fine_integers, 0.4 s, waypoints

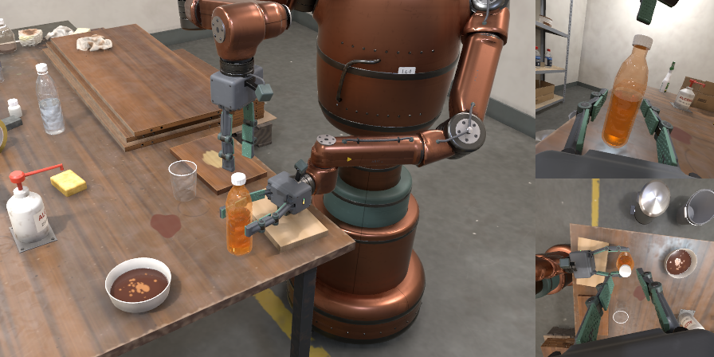R 699 -271 256, 0 0 -100, 92 -39 0, 52. L 699 -270 90, 82 -57 0, -57 -82 0, 74. Camera 1652 -14 857, -81 -17 -56, -21 98 2
69882,-27109,25650,-26201,-17328,-35,5231,69918,-26974,8966,18716,-5914,18751,7412

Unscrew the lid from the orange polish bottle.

69880,-27111,25651,-26197,-17332,-36,5231,69892,-26937,9016,18611,-6035,18739,6415
